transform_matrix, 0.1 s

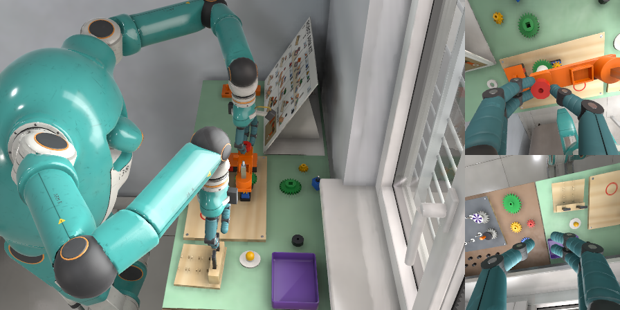R 397 -270 262, 0 0 -100, 13 99 0, 25, tips 0 -21 145, 12 21 146, -12 21 146. L 440 135 171, 2 2 -100, -29 -96 -3, 22, tips 0 19 144, 12 -19 146, -12 -20 146. Base. Camera 494 -1020 1114, -6 76 -65, 100 6 -3
right matrix: -0.991 0.134 0.002 0.397 0.134 0.991 -0.001 -0.270 -0.002 -0.001 -1.000 0.262; gripper: 0.025; thumb: 0.000 -0.021 0.145; index: 0.012 0.021 0.146; middle: -0.012 0.021 0.146
left matrix: 0.957 -0.290 0.016 0.440 -0.291 -0.957 0.025 0.135 0.008 -0.028 -1.000 0.171; gripper: 0.022; thumb: 0.000 0.019 0.144; index: 0.012 -0.019 0.146; middle: -0.012 -0.020 0.146
base: 0.000 0.000 0.000

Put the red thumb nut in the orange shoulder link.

right matrix: -0.991 0.134 0.002 0.397 0.134 0.991 -0.002 -0.270 -0.003 -0.001 -1.000 0.262
left matrix: 0.717 -0.697 0.024 0.438 -0.697 -0.717 0.009 0.135 0.011 -0.023 -1.000 0.170; gripper: 0.007; thumb: 0.000 -0.006 0.132; index: 0.012 0.002 0.137; middle: -0.012 0.003 0.137
